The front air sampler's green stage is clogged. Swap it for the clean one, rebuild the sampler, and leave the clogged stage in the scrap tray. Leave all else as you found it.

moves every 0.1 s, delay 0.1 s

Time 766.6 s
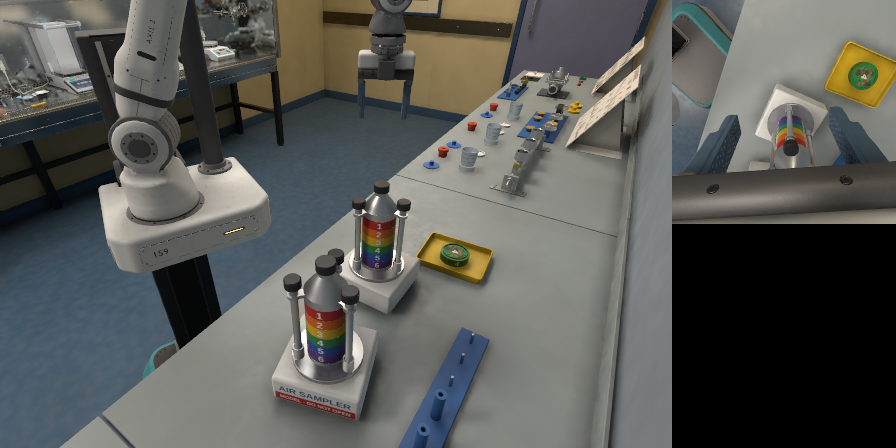C534 R527569456499600500600501491079e441478443

hold
hold
hold
hold
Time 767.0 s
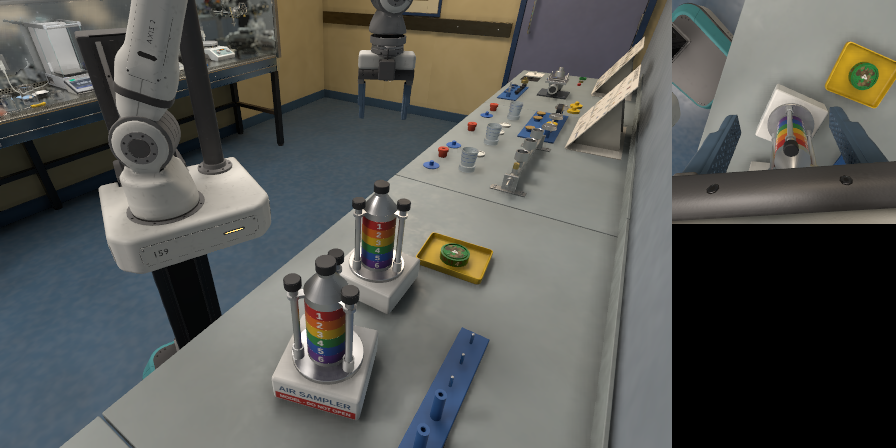C534 R527569456499600500600501491079e441478443

hold
hold
hold
hold
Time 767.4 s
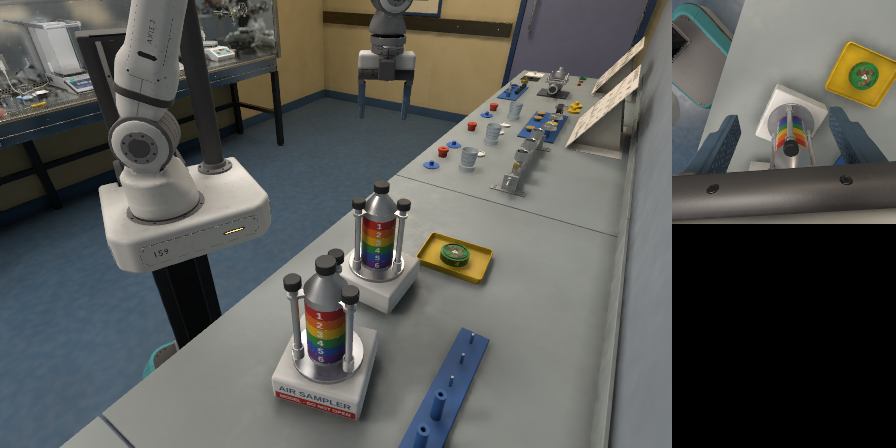C534 R527569456499600500600501491079e441478443

done
